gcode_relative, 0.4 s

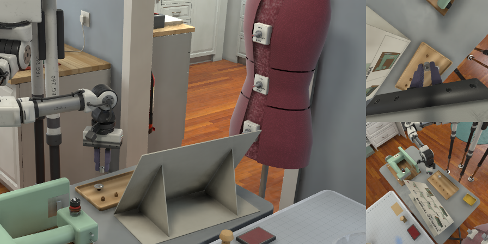R 567 208 129, 0 0 -100, -47 -88 1, 17. Base. Camera 2052 -250 901, -84 41 -37, 41 91 7

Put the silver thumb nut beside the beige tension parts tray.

G91 G1 X-8.3 Y5.3 Z-56.5 A-0.1 B0.0 C-5.4 S14.1
